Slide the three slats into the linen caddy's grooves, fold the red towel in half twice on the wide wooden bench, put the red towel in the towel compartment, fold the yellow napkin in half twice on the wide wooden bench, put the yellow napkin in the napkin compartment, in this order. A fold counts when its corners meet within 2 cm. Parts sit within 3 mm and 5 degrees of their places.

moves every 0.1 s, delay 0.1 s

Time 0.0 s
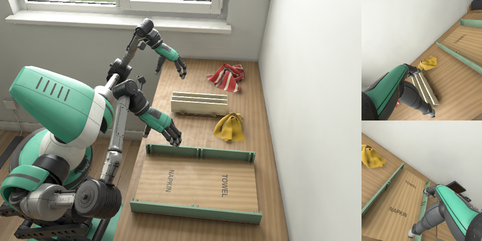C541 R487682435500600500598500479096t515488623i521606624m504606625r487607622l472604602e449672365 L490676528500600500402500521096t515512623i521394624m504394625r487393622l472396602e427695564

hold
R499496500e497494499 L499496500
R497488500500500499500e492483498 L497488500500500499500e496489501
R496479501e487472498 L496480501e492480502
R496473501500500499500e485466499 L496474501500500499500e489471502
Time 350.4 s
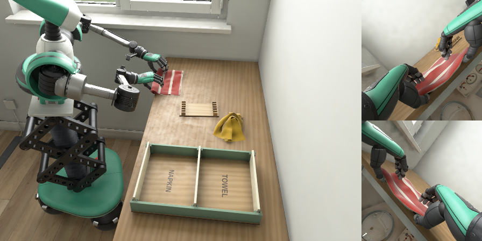C541 R467738594550585517580447528032t515524624i521570625m504572625r487570622l472572609e446688499 L471738629548585477423553536032t515477624i521430625m504429625r488431622l473427609e355681672

R497501499t500502500i500496500r500495500l500495500 L498501501t500496500i500505500m500505500r500504500l500504500
Rt500508500m500492500r500494500l500495500 L498501501i500505500m500505500r500506500l500504500
R498500499t500504500i500495500r500495500l500495500 L498501501t499496500i500505500m500505500l500505500
R497500499t500506500i500496500m500495500r500494500l500495500 L498500501t499496500i500505500m500505500r500505500l500505500
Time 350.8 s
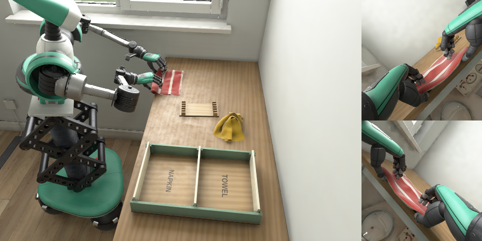C541 R467738594550585517580447528022t515528624i521566625m504565625r487564622l472567609e446688499 L470738630547585477423553536023t515473624i521436625m504434625r488437622l472431609e354682672

R497500499t500503500i500496500m500495500l500495500 L498500501t500495500i500505500m500505500l500505500
R498500499t499503500i500495500m500495500r500495500l500495500 Lt500495500i500505500m500505500r500504500l500506500
R498500499t499503500i500495500m500495500l500495500 L498500500t500495500i500505500m500505500l500506500
R498501499t500503500i500495500m500495500r500494500l500495500 L498500501t500495500i500506500m500505500r500506500l500506500
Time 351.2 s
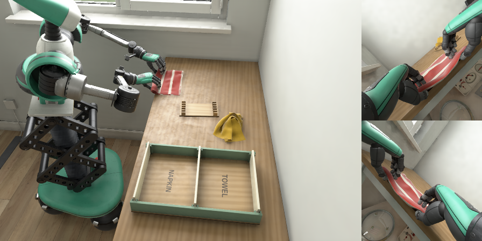C541 R466739593550585517580447528013t515532624i521560625m504560625r487558622l472561609e446689499 L470738630547585477423553536011t515467625i521442626m504441625r488442622l472439610e353682671

R498501499t500504500i500495500m500495500r500494500l501494500 L498500501t500495500i500506500m500505500r500506500l500506500
Rt500504500i500495500m500495500r500494500l501494500 L498500501t500495500i500506500m500505500r500506500l500506500
R499500500t500504500i500495500m500495500r500494499l500494500 Lt500495500i500507499m500505500r500506499l500506500
Rt500504500i500494500m500495500r500494499l500495500 Lt500494499i500508498m500506499r500506499l500506500
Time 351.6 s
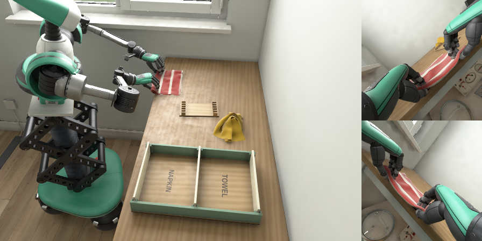C541 R465739593550585517580447528004t515535624i521555626m504555626r487552622l473555609e446689499 L469738630548585477423553536003t515464625i521446627m504445626r487448622l472445610e352682671

Rt500505500i500494499m500494499l500495500 Lt500493500m500506500l500505500
Rt500506500i500493498m500493499r500498500 Lt500496499i499504499m500506499
Rt500506498i500495498m500497498 Lt501483494i498510496m500505497
Rt502523491i499487495m501493496 Lt503467485i497520491m501509494r500501500
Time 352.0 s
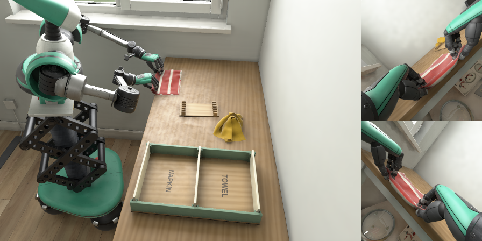C541 R465739593550585517580447528002t515535626i521552626m504551627r487547621l472549609e446689499 L469739630548585477423553536002t516464626i522447626m504449627r487452621l472451610e352682671

Rt504537481i497478490m501488493 Lt505454475i497526487m501513492
Rt506544475i496474487m501485492 Lt506453474i497526487
hold
hold
